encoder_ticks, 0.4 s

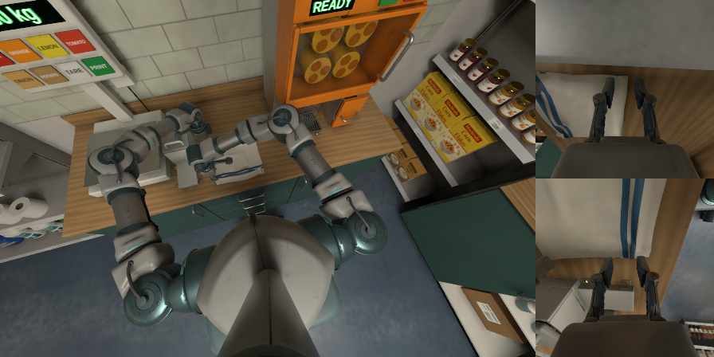R joints 95 -8 -111 83 -90 69 2, 425 140 43, 11 0 -99, -99 1 -11, 39. L joints 95 20 -116 67 -76 69 -46, 593 143 38, -1 0 -100, 100 0 -1, 33. Torso joints 411. Base. Head -16 69. Camera 53 -12 808, 34 -10 -93, -27 -96 0
3127,1962,787,2995,1023,2836,2069,39,3126,2280,728,2815,1182,2835,1521,33,411,0,0,2048,1870,2830

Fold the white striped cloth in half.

3101,1954,764,2985,993,2812,2080,39,3097,2272,724,2797,1168,2811,1517,33,411,0,0,2048,1870,2830
